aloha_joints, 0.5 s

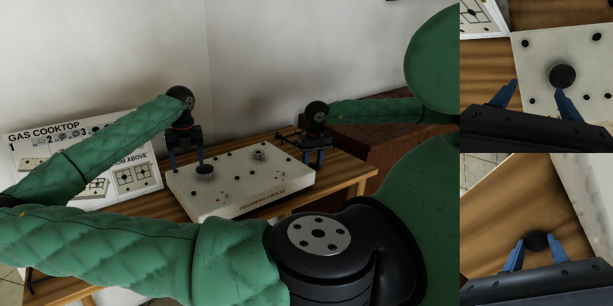R joints 83 50 -87 118 -95 90 78, 677 -187 817, 0 0 -100, 19 98 0, 45. L joints 85 59 -76 117 92 -100 49, 679 289 938, 0 0 -100, -16 -99 0, 76. Torso joints 528. Camera -139 432 1408, 83 -29 -47, -35 -93 -5
[1.490, 1.029, -1.321, 2.049, 1.607, -1.745, 0.859, 0.69, 1.449, 0.874, -1.515, 2.054, -1.664, 1.572, 1.365, 0.41, 0.528]

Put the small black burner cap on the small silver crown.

[1.457, 1.253, -1.295, 2.068, 1.614, -1.727, 0.728, 0.69, 1.482, 0.870, -1.507, 2.056, -1.627, 1.594, 1.371, 0.32, 0.531]
